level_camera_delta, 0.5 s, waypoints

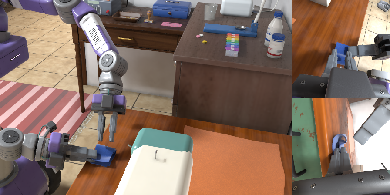R -137 611 693, 97 24 9, 23 -97 2, 3. L -99 566 723, -5 71 -70, -100 0 7, 22. Camera 1390, 2 51 86, 100 -3 0

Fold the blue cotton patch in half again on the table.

R500502500499500511497 L498518502500504500500
